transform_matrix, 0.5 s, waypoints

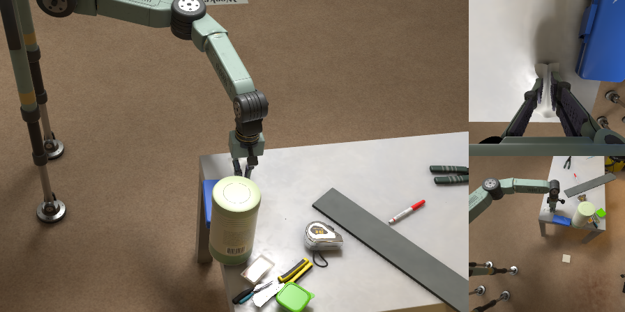R 667 -478 469, 0 0 -100, -100 0 0, 13. Camera 310 -1668 1800, 19 68 -71, 98 -19 7
matrix: 0.001 -1.000 0.003 0.667 -1.000 -0.001 -0.005 -0.478 0.005 -0.003 -1.000 0.469; gripper: 0.013

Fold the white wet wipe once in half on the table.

matrix: 0.000 -1.000 0.007 0.678 -1.000 0.000 0.002 -0.477 -0.002 -0.007 -1.000 0.468; gripper: 0.040
